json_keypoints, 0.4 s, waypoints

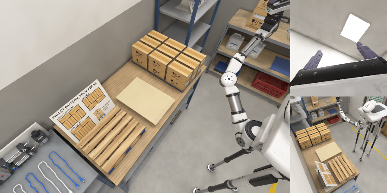R 527 -436 1759, 12 12 99, -54 -83 17, 110. Base. Camera 481 641 2081, 37 -43 -83, -76 -65 0
{"arm": {"points": [513.1, -451.0, 1640.6, 562.2, -382.5, 1748.0, 492.1, -489.9, 1769.7]}, "base": [0.0, 0.0, 0.000]}

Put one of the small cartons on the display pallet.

{"arm": {"points": [501.3, -461.9, 1605.4, 557.2, -350.8, 1661.7, 497.9, -436.4, 1739.5]}}
